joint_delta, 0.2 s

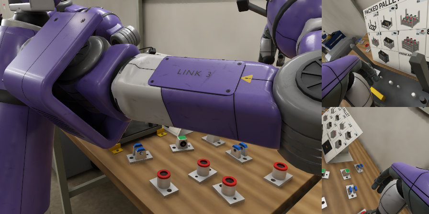R joints 151 92 -99 116 97 -81 9, 399 -370 306, 0 0 -100, 95 30 0, 45, tips 15 17 124, 23 77 125, 6 77 125, -10 40 66. L joints 131 26 -108 121 76 -102 136, 439 96 174, -1 2 -100, -70 -71 -1, 50, tips 15 -14 125, 24 -79 125, 6 -79 126, -10 -40 66. Torso joints 467. Base. Camera -201 -508 451, 75 55 -36, 59 -81 0

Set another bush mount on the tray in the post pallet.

R501500501500501499500501t500500500i500500500m500500500r500500500 L500429533493504507480499t500500500i500500500m500500500r500500500 B500500500
